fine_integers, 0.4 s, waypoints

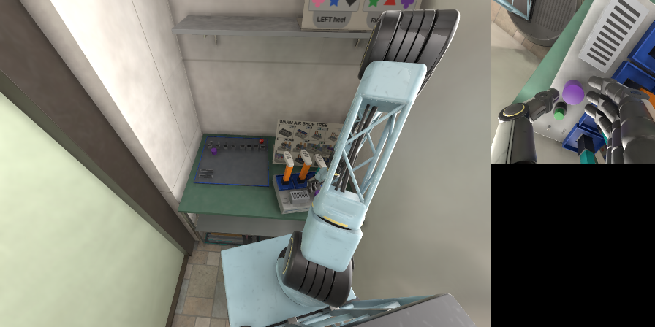R 400 -312 121, -2 4 -100, 94 35 -1, 50, tips 0 -38 176, 30 35 178, 0 36 178, -30 35 178. Base. Camera 15 186 951, 62 -14 -77, -22 -98 0
40037,-31229,12084,-17672,-25513,-262,5035,0,-3799,17561,3034,3533,17797,0,3565,17824,-3034,3493,17773,0,0,0

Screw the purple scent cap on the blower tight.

40040,-31195,12104,-17689,-25496,-273,4266,0,-3299,17561,3034,3133,17797,0,3115,17825,-3034,3043,17773,-7,-3,1
